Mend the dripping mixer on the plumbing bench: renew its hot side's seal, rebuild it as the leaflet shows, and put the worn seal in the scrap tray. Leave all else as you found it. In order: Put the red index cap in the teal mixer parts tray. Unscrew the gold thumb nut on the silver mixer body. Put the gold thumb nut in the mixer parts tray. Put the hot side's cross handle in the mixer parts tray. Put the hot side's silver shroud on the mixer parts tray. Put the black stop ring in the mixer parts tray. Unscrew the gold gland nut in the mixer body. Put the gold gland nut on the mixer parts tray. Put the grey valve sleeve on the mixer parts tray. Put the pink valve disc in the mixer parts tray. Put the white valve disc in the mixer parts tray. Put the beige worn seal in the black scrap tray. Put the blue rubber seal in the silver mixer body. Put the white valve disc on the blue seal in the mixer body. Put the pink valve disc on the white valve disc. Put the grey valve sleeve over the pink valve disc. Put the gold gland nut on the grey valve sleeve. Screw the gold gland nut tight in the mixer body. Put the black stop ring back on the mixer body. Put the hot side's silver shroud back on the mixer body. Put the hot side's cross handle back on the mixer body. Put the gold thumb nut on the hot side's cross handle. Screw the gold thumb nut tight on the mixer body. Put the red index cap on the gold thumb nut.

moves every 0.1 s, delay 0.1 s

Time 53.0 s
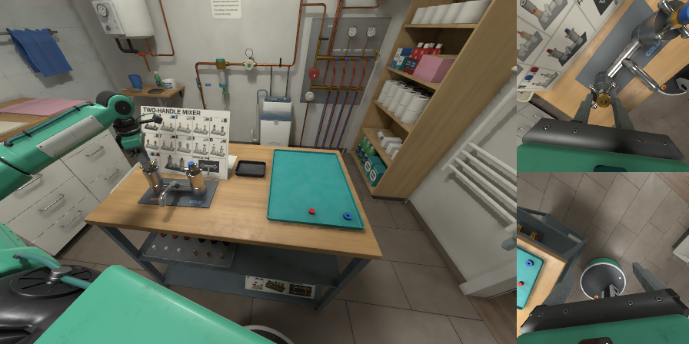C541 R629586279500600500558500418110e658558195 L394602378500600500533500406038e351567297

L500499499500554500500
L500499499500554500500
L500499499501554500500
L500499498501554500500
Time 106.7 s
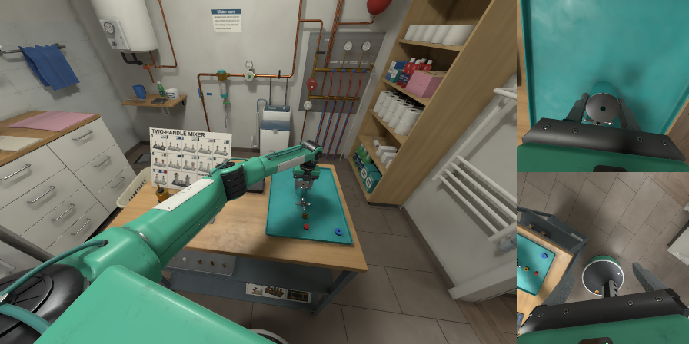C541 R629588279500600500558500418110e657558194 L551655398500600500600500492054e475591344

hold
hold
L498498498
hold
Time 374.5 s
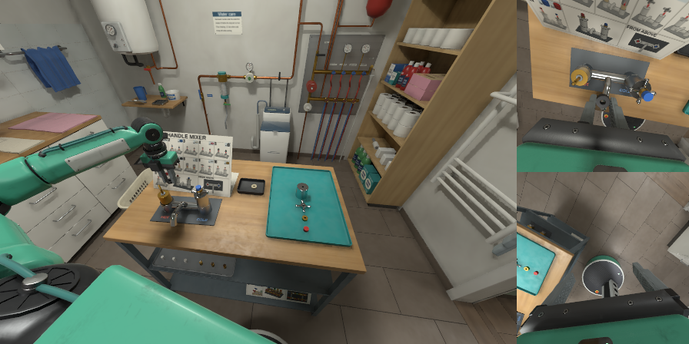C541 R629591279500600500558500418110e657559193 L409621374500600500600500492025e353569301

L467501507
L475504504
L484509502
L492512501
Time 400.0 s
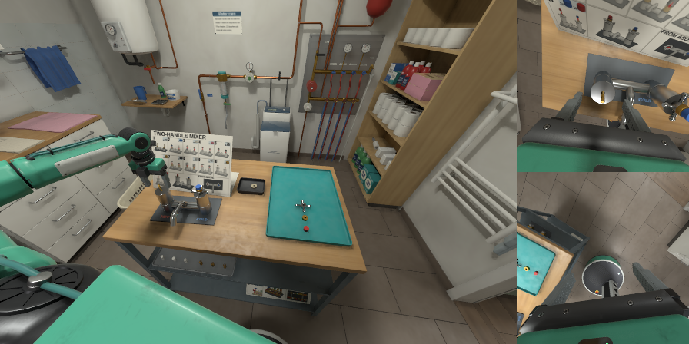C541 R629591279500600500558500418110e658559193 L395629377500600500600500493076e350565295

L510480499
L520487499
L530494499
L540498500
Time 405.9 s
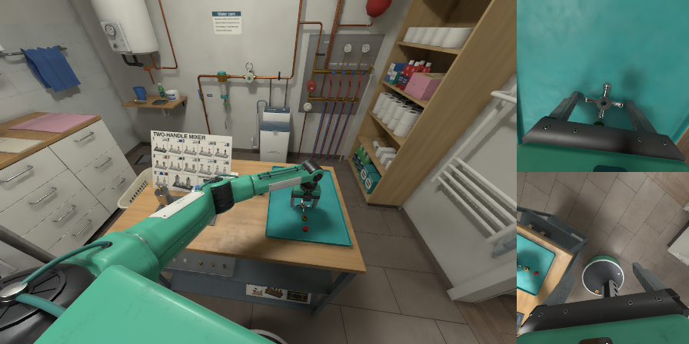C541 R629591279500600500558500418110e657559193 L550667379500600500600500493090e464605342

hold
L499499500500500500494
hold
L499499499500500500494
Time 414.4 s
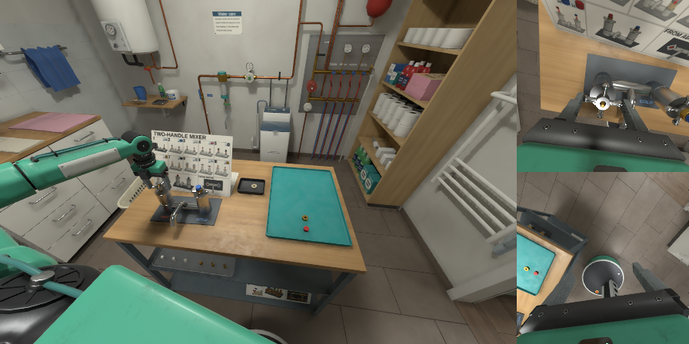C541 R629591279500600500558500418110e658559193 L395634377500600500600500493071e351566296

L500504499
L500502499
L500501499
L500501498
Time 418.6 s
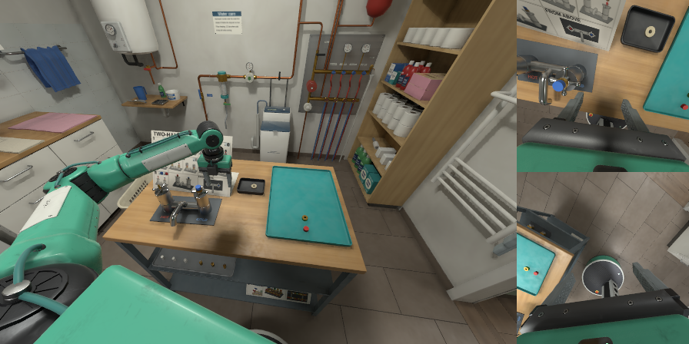C541 R629591279500600500558500418110e657559193 L463624371499600500600501493066e379585329

L553512494501500499494
L553513494
L553513494500500500494
L552513493e547510517
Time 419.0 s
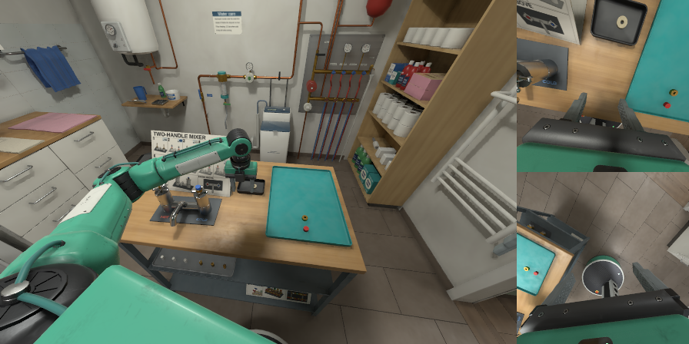C541 R629591279500600500558500418110e657559193 L486629369500600500600500492054e397593339

L552513493500500500494
L552512494
L553511494501500499496
L553512494
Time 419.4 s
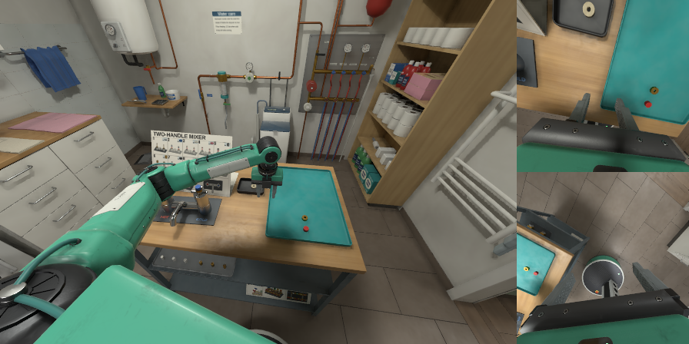C541 R629591279500600500558500418110e657559193 L509635366499600500600501493044e417597345

L553512494
L552513494
L551513495e550502500
L547514495
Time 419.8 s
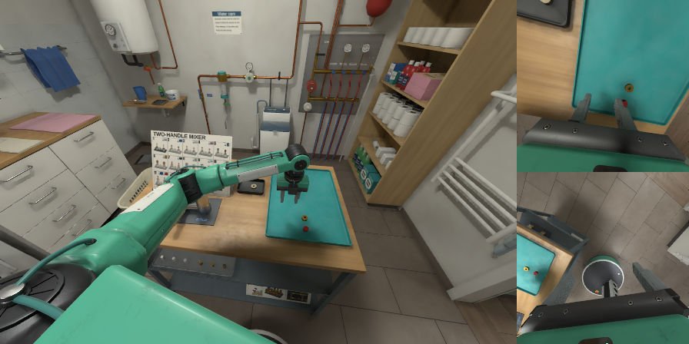C541 R629591279500600500558500418110e657559193 L532641364499600500600501493044e439601347

L541517496
L529523497
L518528498
L507528499
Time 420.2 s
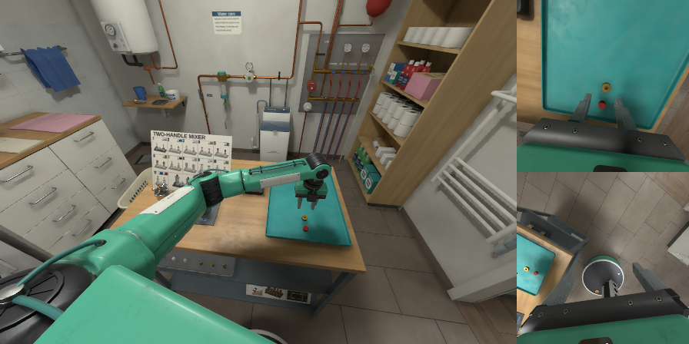C541 R629591279500600500558500418110e656559193 L548649363499600500600501493044e456602345

L501524500
L499517500
L498511499
L499506499
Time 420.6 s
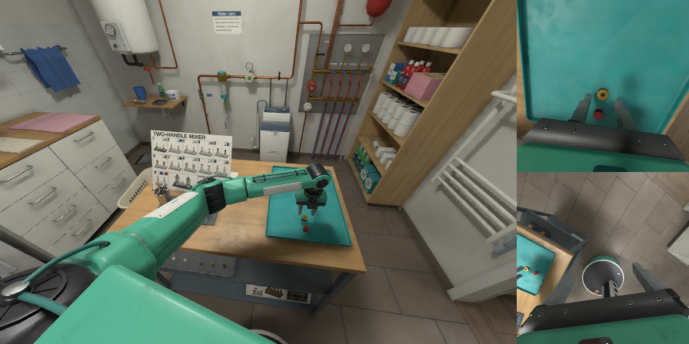C541 R629591279500600500558500418110e657559193 L549659363500600500600500493044e458607342

L499504500
L499503500
L499503499
L499503499
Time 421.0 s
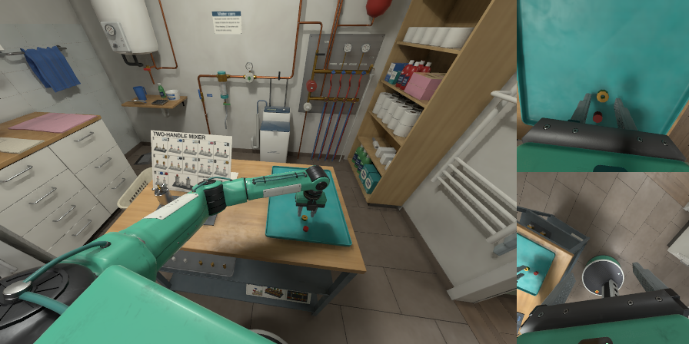C541 R629591279500600500558500418110e657559193 L549661363500600501600500493044e458608342

L499502499
hold
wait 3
L498500500
L497500500
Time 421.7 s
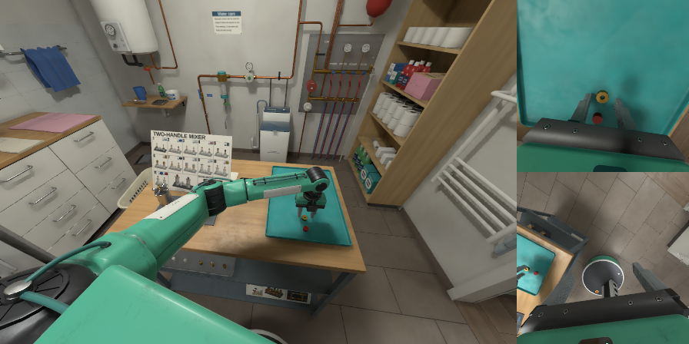C541 R629591279500600500558500418110e657559193 L549662363500600501600500493044e458608341

hold
hold
hold
L499502499
L498505499
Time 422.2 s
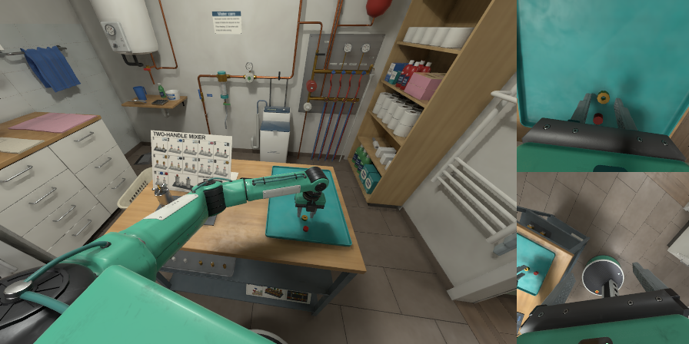C541 R629591279500600500558500418110e657559193 L549662363500600501600500493044e458608341

L498507499e502499500
L498506500
L499504500
L499503499
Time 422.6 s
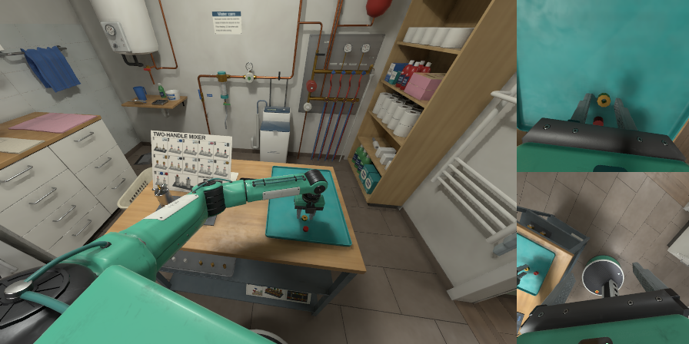C541 R629591279500600500558500418110e657559193 L549666363500600501600500493044e458609341

L499501499
hold
L499499500500500500494
hold
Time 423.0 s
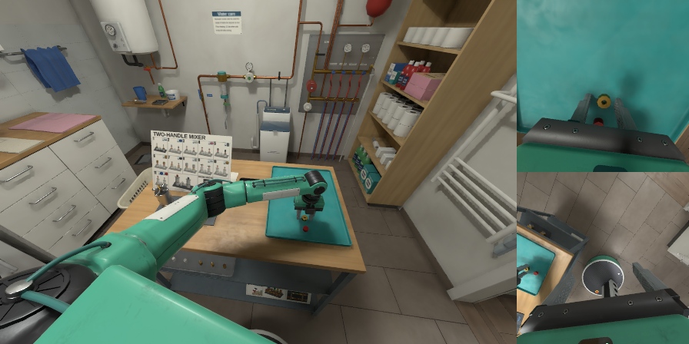C541 R629591279500600500558500418110e657559193 L549666363500600501600500493044e458609341

hold
L499499499500500500494
hold
L498499499500500500494
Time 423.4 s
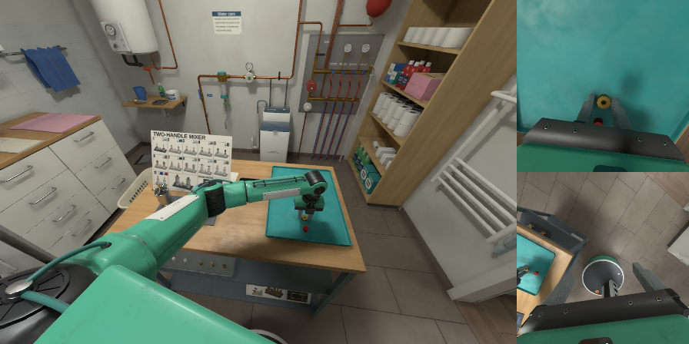C541 R629591279500600500558500418110e657559193 L549666363500600500600501493032e458609341

hold
L499499500500500500494
hold
L499499499
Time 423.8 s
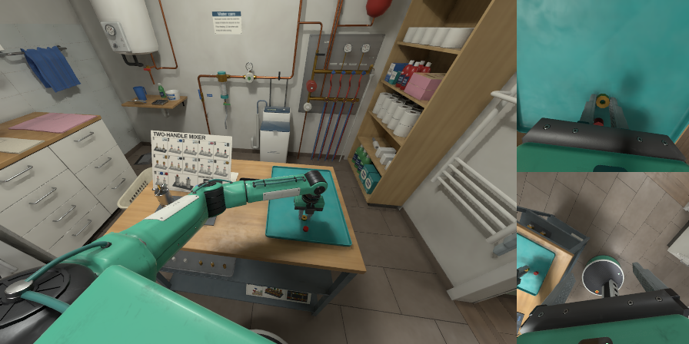C541 R629591279500600500558500418110e657559193 L549666363499600500600501493025e458609341

hold
L498499499500500499494
hold
L499499500500500500500
hold
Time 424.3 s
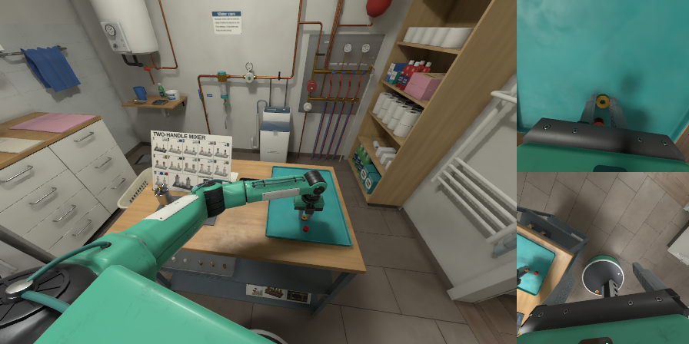C541 R629591279500600500558500418110e657559193 L548666363500600500600500493025e457609341

hold
L499496499
L499492499
L499488499
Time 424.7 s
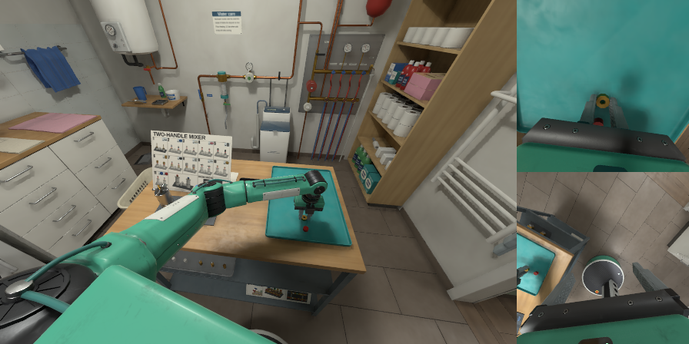C541 R629591279500600500558500418110e657559193 L549666363500600500600500492025e458609341

L498485499
L499479500
L499473500
L497466499
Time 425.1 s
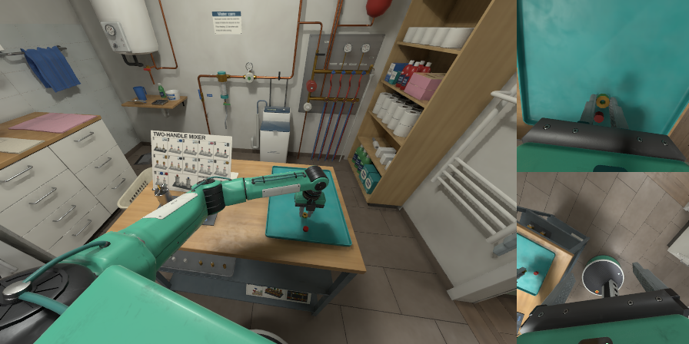C541 R629591279500600500558500418110e657559193 L549660363500600500600500493025e458607342

L493463499
L485466500
L476471501e480488508
L464479502
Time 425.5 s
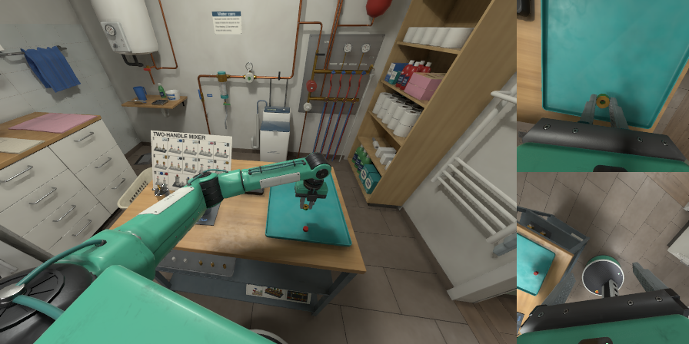C541 R629591279500600500558500418110e656559193 L546645363500600501600500493025e455602345

L454484504
L448486505
L446486505
L445487504
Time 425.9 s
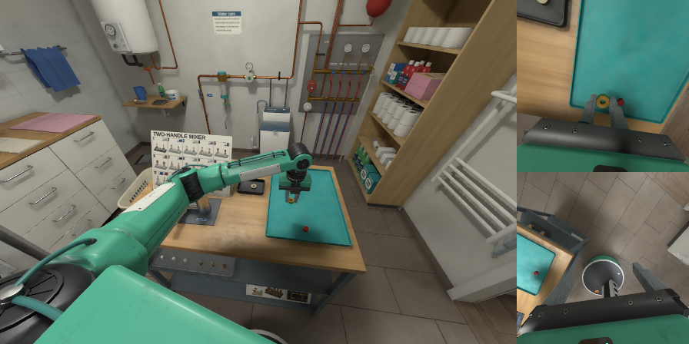C541 R629591279500600500558500418110e657559193 L528638364500600501600500493025e438600347

L445487504e449483499
L445487505e448475498
L445486505
L446486505
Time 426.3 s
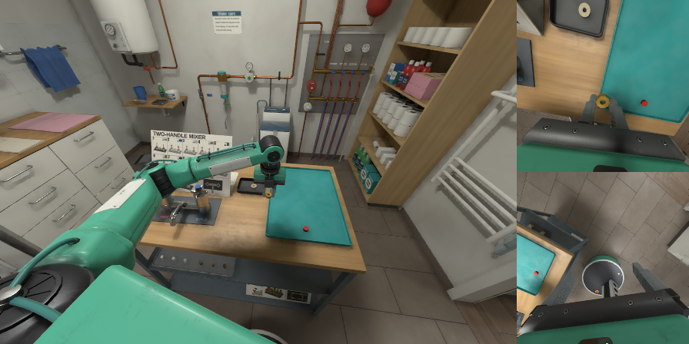C541 R629591279500600500558500418110e657559193 L505632367500600501600500493025e416593346

L446487505
L446488505
L445487504e456485481
L445487505
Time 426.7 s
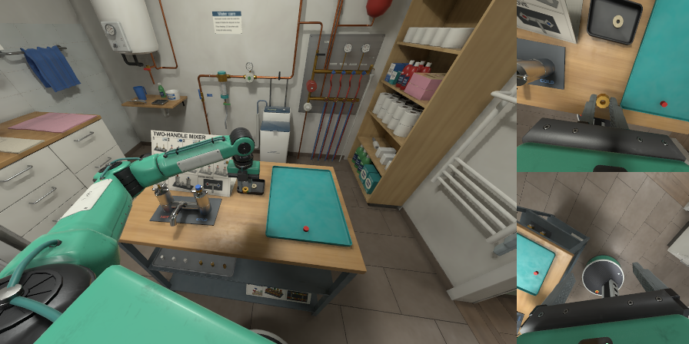C541 R629591279500600500558500418110e657559193 L483627369500600500600500492025e396589339

L445488505
L445490504
L445491504
L445492505
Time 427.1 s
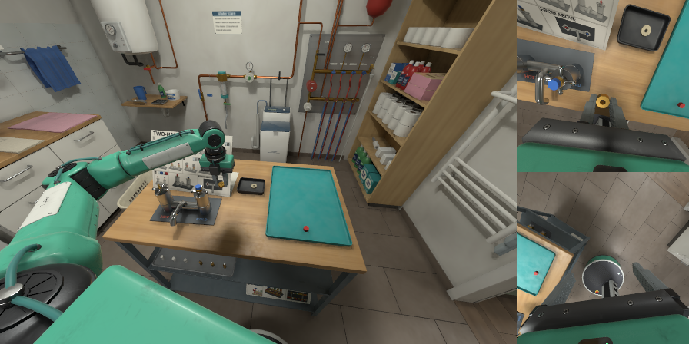C541 R629591279500600500558500418110e657559193 L459622371500600500600500492025e377582329

L445495505
L448497504
L450498503
L453499503
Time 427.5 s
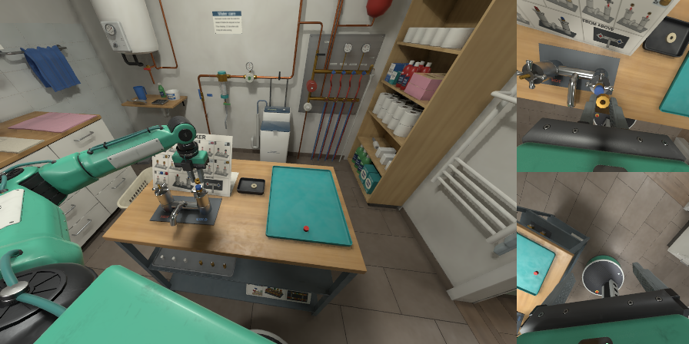C541 R629591279500600500558500418110e657559193 L436620373500600500600500493025e364576316

L453498504
L454499504
L454499504
L456499503
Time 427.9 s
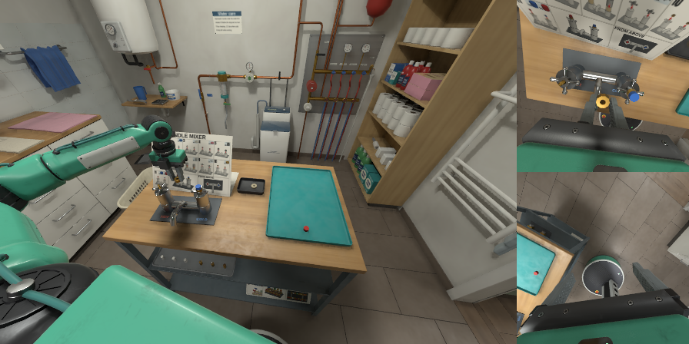C541 R629591279500600500558500418110e657559193 L416620375500600500600500492025e355570305

L458499503
L466501503
L474504502
L484509500
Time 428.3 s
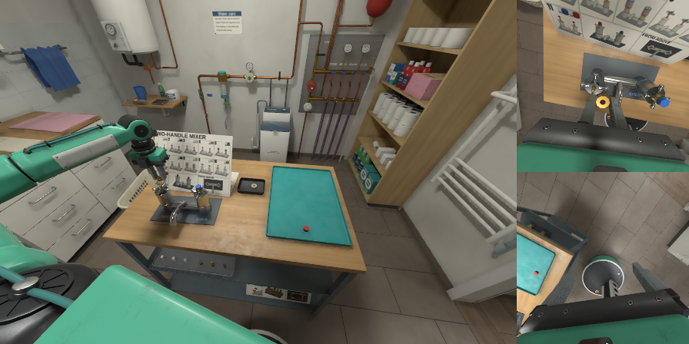C541 R629591279500600500558500418110e658559193 L399620377500600500600500492025e351565297

L493512500
L498511500
L500509499
L500505498
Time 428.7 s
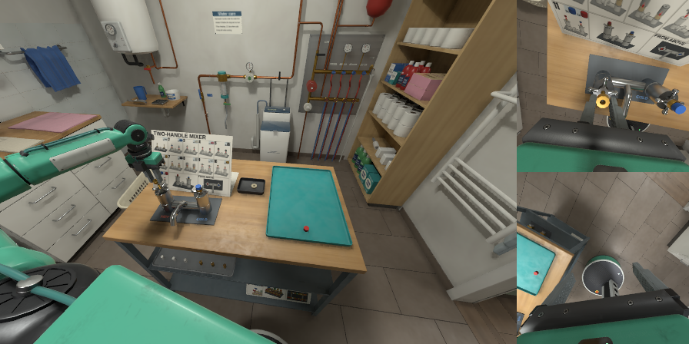C541 R629591279500600500558500418110e658559193 L394625378500600500600500492025e350565295

L500502499
L500500499
hold
hold
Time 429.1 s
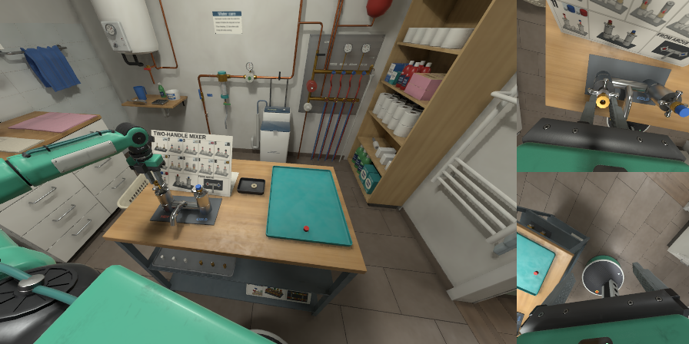C541 R629591279500600500558500418110e658559193 L394626377500600500600500492025e350565295

hold
hold
L501499499
hold
L501499498
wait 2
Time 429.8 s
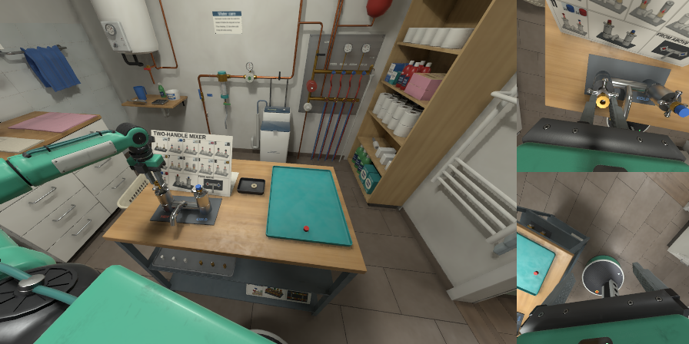C541 R629591279500600500558500418110e658559193 L395627377500600500600500492025e350565295

hold
L500500499
L500501499
L500502499
L500502499
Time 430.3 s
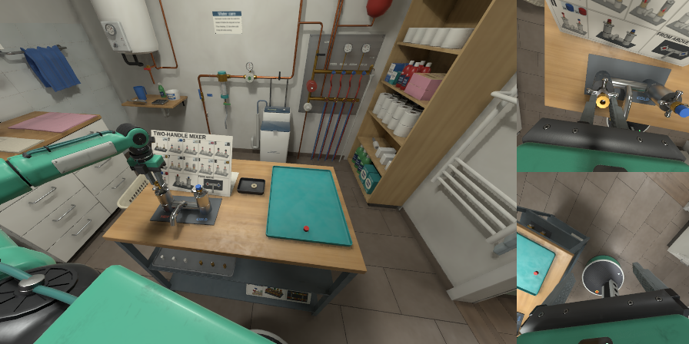C541 R629591279500600500558500418110e658559193 L395627377500600500600500493025e350565295

L500502499
L500503499
L500503499
L500503499
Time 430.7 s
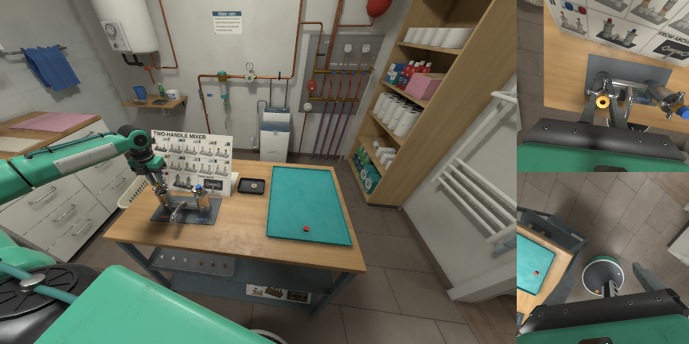C541 R629591279500600500558500418110e658559193 L395629377500600500600500493025e351565296

L500502499
L500502499
hold
hold
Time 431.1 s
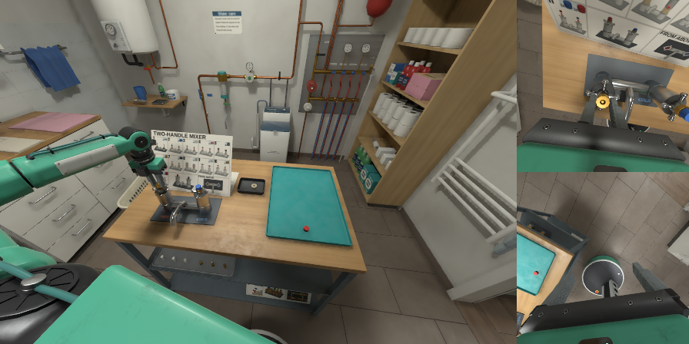C541 R629591279500600500558500418110e658559193 L395630377500600500600500493025e351565296

hold
L500499499
L500500499
L500501499
L501501499
L500501499
L500502498
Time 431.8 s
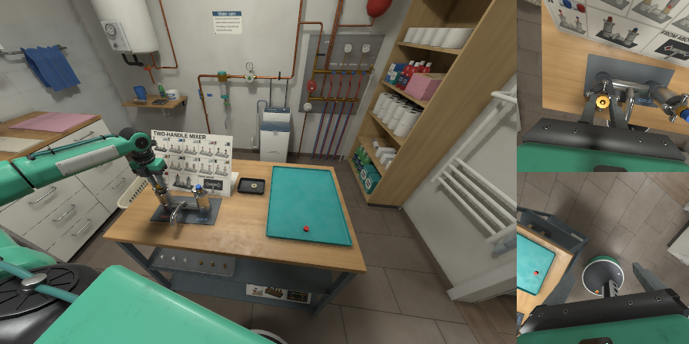C541 R629591279500600500558500418110e658559193 L395631377500600500600500493025e351565296

hold
L501501499
hold
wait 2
L501501499500509500500
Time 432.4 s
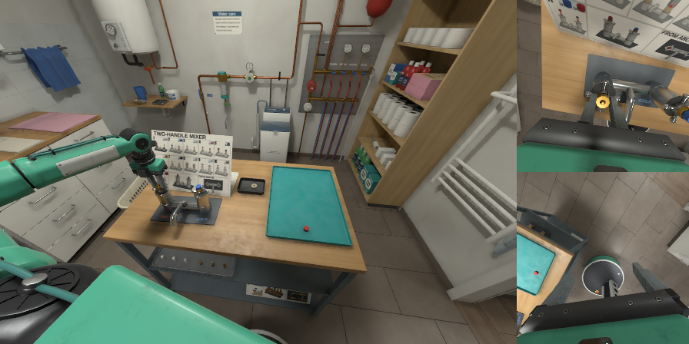C541 R629591279500600500558500418110e658559194 L395631377500600500600500493025e351566296

L501501499500520500500
L501501499500532500500
L501501499500540500500
L501501499500544500500
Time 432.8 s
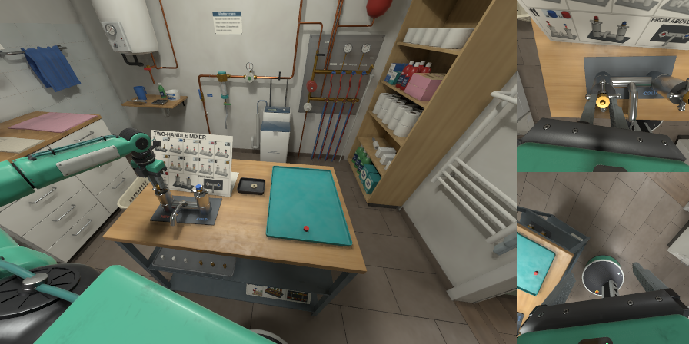C541 R629591279500600500558500418110e658559194 L395631377500600500594500466025e351566296

L501501499500545500500
L501501499500546500500
L501501499500546500500
L500501499500545500500
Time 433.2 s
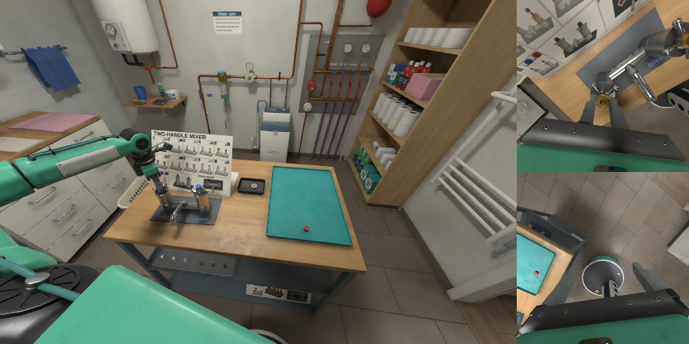C541 R629591279500600500558500418110e658559194 L395631378500600500554500416025e351566296

L500501499500545500500
L500501499500545500500
L501501499500545500500
L501501499500545500500
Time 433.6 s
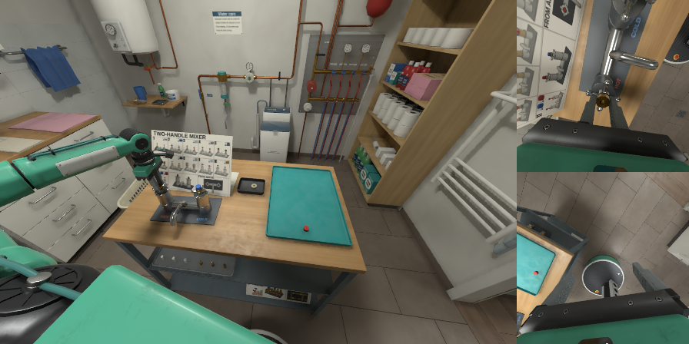C541 R629591279500600500558500418110e658559194 L395631378500600500491500400025e351566296

L501501499500546500500
L500501499500546500500
L500501499500545500500
L500501499500545500500
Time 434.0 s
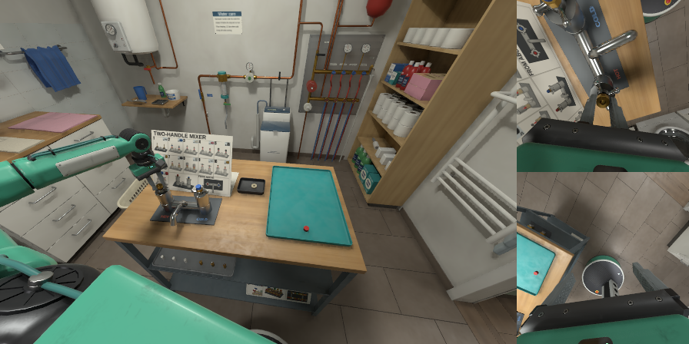C541 R629591279500600500558500418110e658559194 L395631377500600500431500427025e351566296

L500501499500545500500
L500501499500545500500
L500501499500544500500
L501501499500536500500
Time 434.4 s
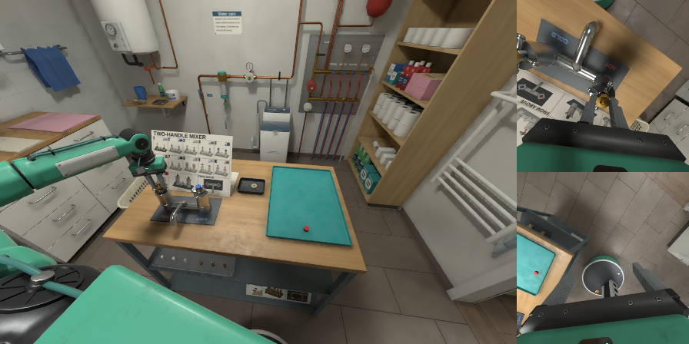C541 R629591279500600500558500418110e658559194 L395631377500600500401500484025e351566296

L501501499500526500500
L501501499500515500500
hold
hold
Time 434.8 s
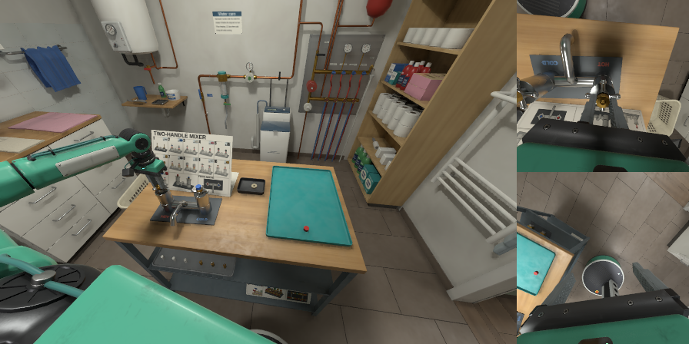C541 R629591279500600500558500418110e658559194 L395631377500600500403500524025e351566296

L501500499500500500514
L501500499500498500513
L500500499500489500500
L499499499500477500500
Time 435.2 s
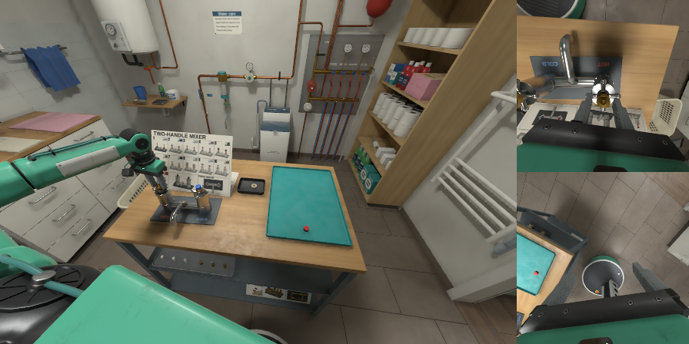C541 R629591279500600500558500418110e658559193 L395632377500600500403500524038e351566296

L499498499500462500500
L500498499500451500500
L500499499500446500500
L500499499500445500500
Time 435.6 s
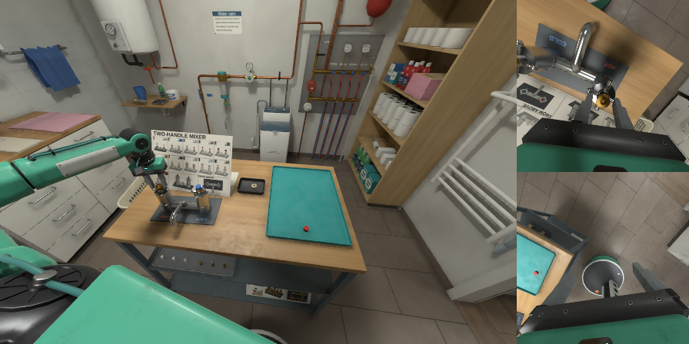C541 R629591279500600500558500418110e658559193 L395631377500600500404500472038e351566296

L500499498500445500500
L500499498500445500500
L500499499500445500500
L500499499500445500500
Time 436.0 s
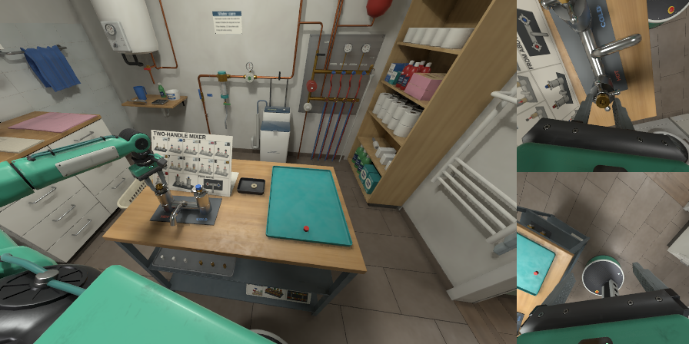C541 R629591279500600500558500418110e658559193 L395631377501600500454500411038e350566295

L501499499500445500500
L500499499500445500500
L500499499500445500500
L500499499500445500500
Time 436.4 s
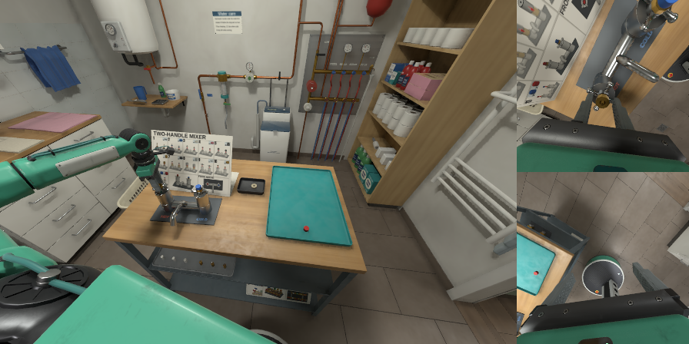C541 R629591279500600500558500418110e658559193 L395631377500600500534500406038e351566296

L500499499500445500500
L500499499500445500500
L500499499500445500500
L500499499500445500500
